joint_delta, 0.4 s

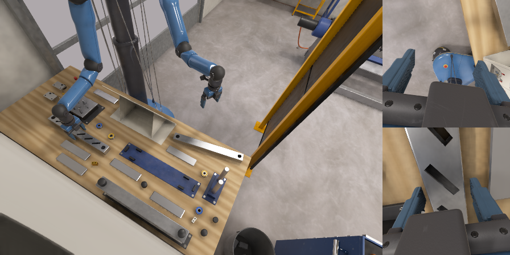R joints 53 5 78 0 -84 -82, 314 -519 827, 0 0 -100, 50 -87 0, 72. L joints 2 33 76 0 -109 -2, 622 232 1042, 0 0 -100, 0 -100 0, 94. Torso joints 816. Base. Camera 1144 -305 1884, -42 34 -84, 52 85 9

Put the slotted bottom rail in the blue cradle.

R500500500500500500463 B500500500
